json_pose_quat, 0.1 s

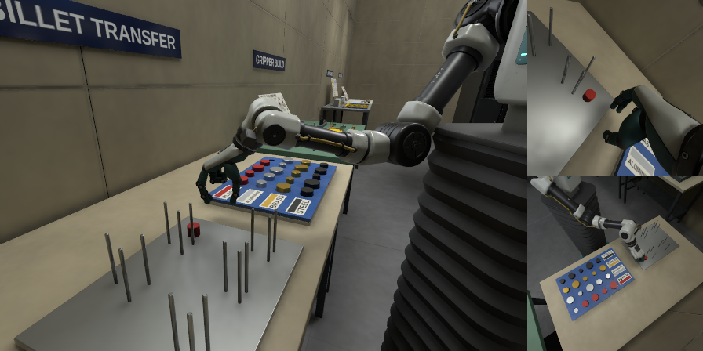R 610 -195 68, -1 0 -100, 95 -31 -1, 45, tips 15 17 124, 24 76 126, 7 76 125, -10 41 66, -21 39 60. Base. Camera 613 395 339, -17 -93 -34, -99 17 3
{"arm": {"position": [0.610, -0.195, 0.068], "rotation": [0.002, -0.809, -0.588, 0.003], "gripper": 0.045, "thumb": [0.015, 0.017, 0.124], "index": [0.024, 0.076, 0.126], "middle": [0.007, 0.076, 0.125], "ring": [-0.010, 0.041, 0.066], "little": [-0.021, 0.039, 0.060]}, "base": [0.000, 0.000, 0.000]}

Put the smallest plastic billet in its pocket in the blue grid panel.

{"arm": {"position": [0.653, -0.163, 0.064], "rotation": [-0.001, -0.771, -0.636, -0.002], "gripper": 0.044, "thumb": [0.015, 0.016, 0.124], "ring": [-0.010, 0.041, 0.065]}}
